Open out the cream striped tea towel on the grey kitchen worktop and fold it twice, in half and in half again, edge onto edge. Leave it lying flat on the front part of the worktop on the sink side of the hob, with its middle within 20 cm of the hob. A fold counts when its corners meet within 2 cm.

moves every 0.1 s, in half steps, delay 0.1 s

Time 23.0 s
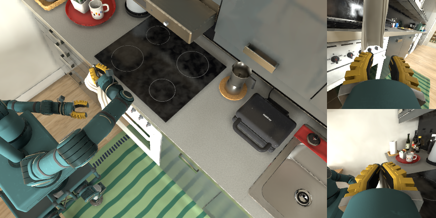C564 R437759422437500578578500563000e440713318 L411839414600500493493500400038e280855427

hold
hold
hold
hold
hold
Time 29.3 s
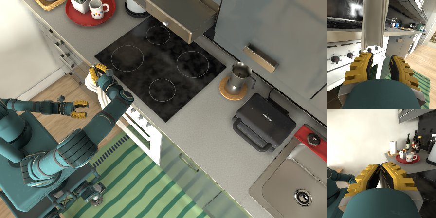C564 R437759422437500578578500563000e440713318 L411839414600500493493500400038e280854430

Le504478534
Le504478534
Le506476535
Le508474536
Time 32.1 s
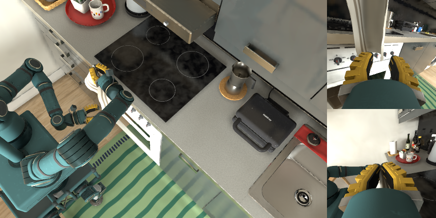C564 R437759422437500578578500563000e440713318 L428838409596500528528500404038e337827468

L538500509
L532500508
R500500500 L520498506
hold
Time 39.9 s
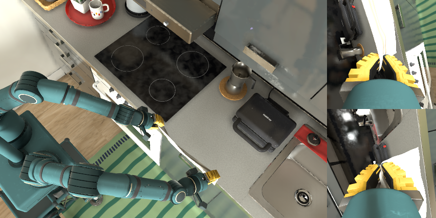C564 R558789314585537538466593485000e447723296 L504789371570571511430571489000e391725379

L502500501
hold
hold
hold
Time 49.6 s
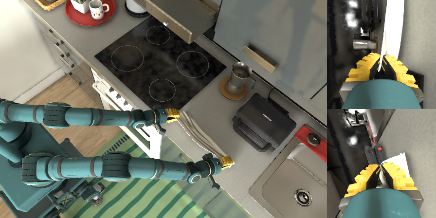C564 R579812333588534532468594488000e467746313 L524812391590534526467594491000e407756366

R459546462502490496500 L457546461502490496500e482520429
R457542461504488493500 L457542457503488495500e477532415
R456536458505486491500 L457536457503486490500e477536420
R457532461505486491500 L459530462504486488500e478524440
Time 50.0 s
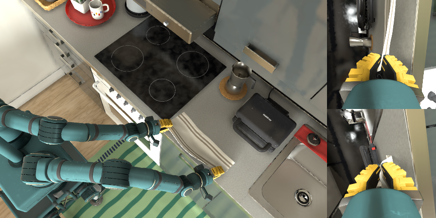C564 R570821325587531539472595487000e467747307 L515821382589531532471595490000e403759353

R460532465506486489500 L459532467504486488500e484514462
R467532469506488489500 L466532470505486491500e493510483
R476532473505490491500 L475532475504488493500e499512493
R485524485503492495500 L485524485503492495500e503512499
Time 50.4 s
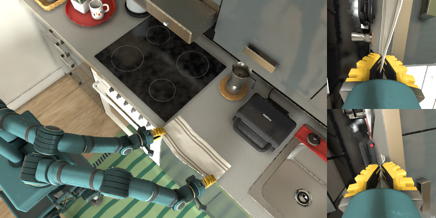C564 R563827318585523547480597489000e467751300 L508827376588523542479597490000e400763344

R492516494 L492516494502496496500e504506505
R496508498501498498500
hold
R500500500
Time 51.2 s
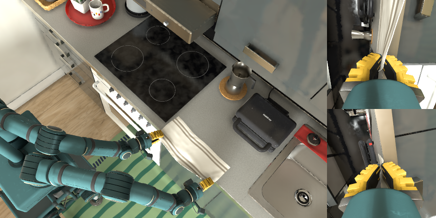C564 R561830317584521550482598489000e467754298 L506830374587521544481598491000e401764344

hold
hold
hold
hold
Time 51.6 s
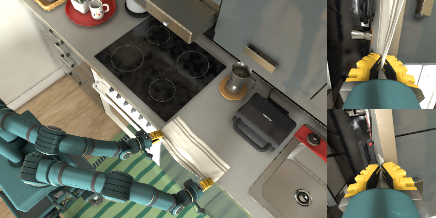C564 R561830317584521550482598489000e467754298 L506830374587521544481598491000e401764344

hold
hold
hold
hold
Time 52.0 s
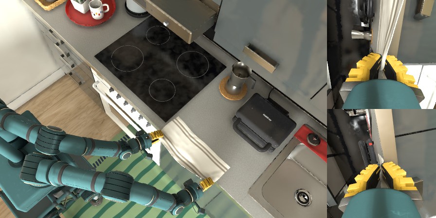C564 R561830317584521550482598489000e467754298 L506830374587521544481598491000e401764344

hold
hold
hold
hold
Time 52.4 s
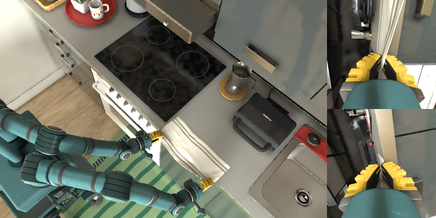C564 R561830317584521550482598489000e467754298 L506830374587521544481598491000e401764344

hold
hold
hold
hold
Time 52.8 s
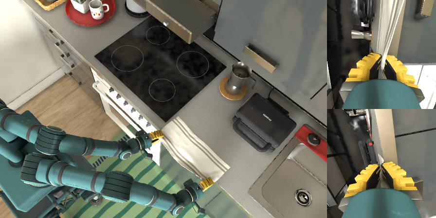C564 R561830317584521550482598489000e467754298 L506830374587521544481598491000e401764344

hold
hold
hold
hold
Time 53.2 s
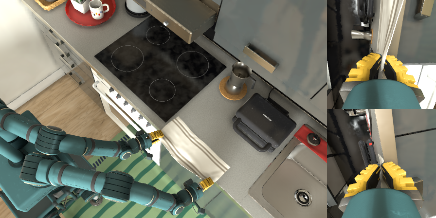C564 R561830317584521550482598489000e467754298 L506830374587521544481598491000e401764344

hold
hold
hold
hold
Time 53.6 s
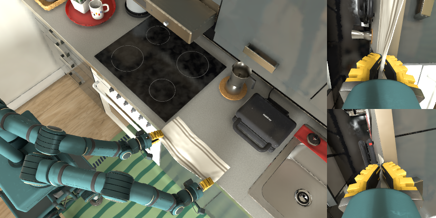C564 R561830317584521550482598489000e467754298 L506830374587521544481598491000e401764344

hold
hold
hold
hold
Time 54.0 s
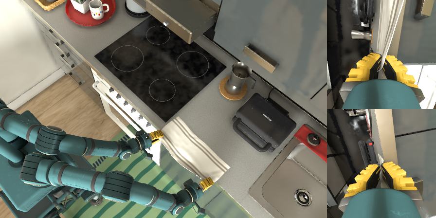C564 R561830317584521550482598489000e467754298 L506830374587521544481598491000e401764344

hold
hold
hold
hold
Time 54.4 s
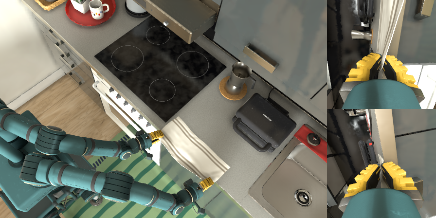C564 R561830317584521550482598489000e467754298 L506830374587521544481598491000e401764344

hold
hold
hold
hold
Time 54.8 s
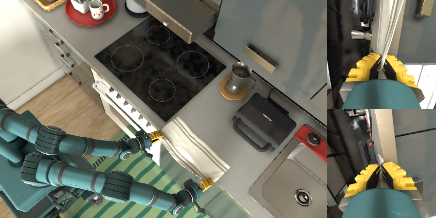C564 R561830317584521550482598489000e467754298 L506830374587521544481598491000e401764344

hold
hold
hold
hold
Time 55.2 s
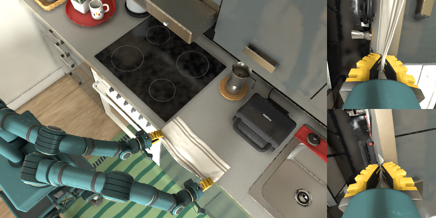C564 R561830317584521550482598489000e467754298 L506830374587521544481598491000e401764344

hold
hold
hold
hold
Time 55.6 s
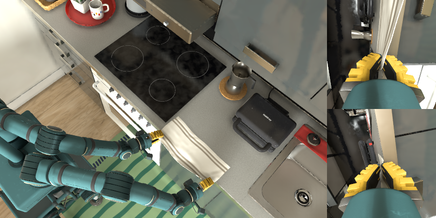C564 R561830317584521550482598489000e467754298 L506830374587521544481598491000e401764344

hold
hold
hold
hold
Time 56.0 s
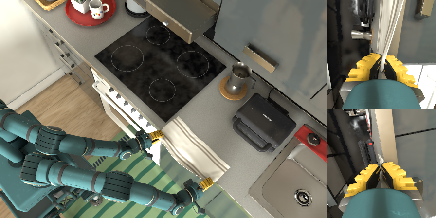C564 R561830317584521550482598489000e467754298 L506830374587521544481598491000e401764344

hold
hold
hold
hold
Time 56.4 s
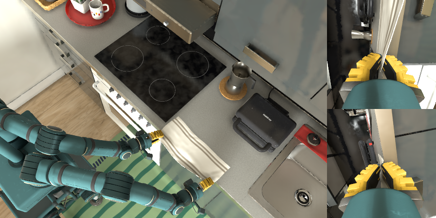C564 R561830317584521550482598489000e467754298 L506830374587521544481598491000e401764344

hold
hold
hold
hold
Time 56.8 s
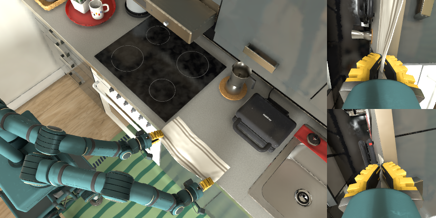C564 R561830317584521550482598489000e467754298 L506830374587521544481598491000e401764344

hold
hold
hold
hold
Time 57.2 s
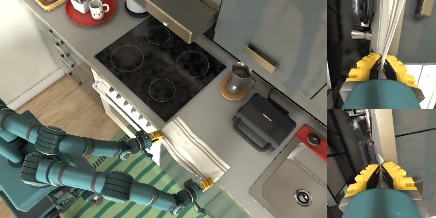C564 R561830317584521550482598489000e467754298 L506830374587521544481598491000e401764344

hold
hold
hold
hold
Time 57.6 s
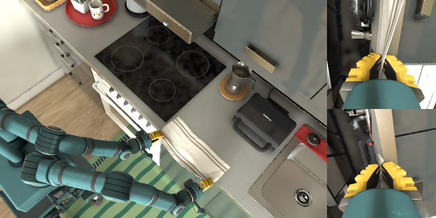C564 R561830317584521550482598489000e467754298 L506830374587521544481598491000e401764344

hold
hold
hold
hold
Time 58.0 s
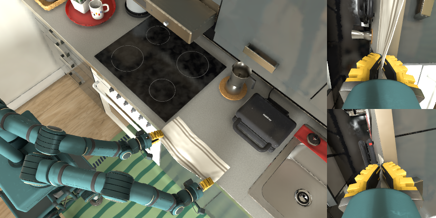C564 R561830317584521550482598489000e467754298 L506830374587521544481598491000e401764344

hold
hold
hold
hold
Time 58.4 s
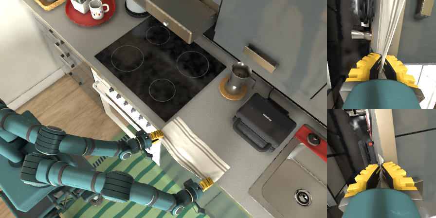C564 R561830317584521550482598489000e467754298 L506830374587521544481598491000e401764344

hold
hold
hold
hold
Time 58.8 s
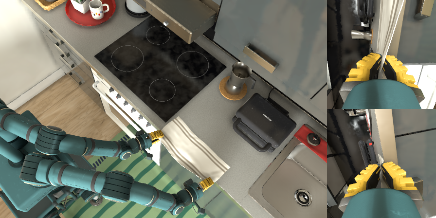C564 R561830317584521550482598489000e467754298 L506830374587521544481598491000e401764344

hold
hold
hold
hold
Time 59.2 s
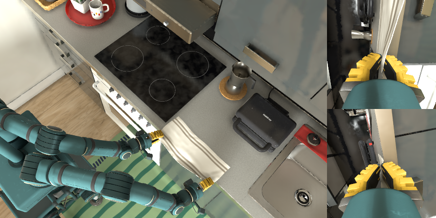C564 R561830317584521550482598489000e467754298 L506830374587521544481598491000e401764344

hold
hold
hold
hold
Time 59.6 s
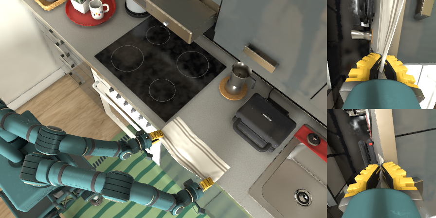C564 R561830317584521550482598489000e467754298 L506830374587521544481598491000e401764344

hold
hold
hold
hold
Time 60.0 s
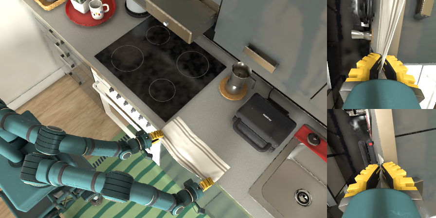C564 R561830317584521550482598489000e467754298 L506830374587521544481598491000e401764344

hold
hold
hold
hold
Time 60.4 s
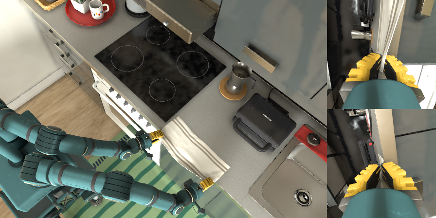C564 R561830317584521550482598489000e467754298 L506830374587521544481598491000e401764344

hold
hold
hold
hold
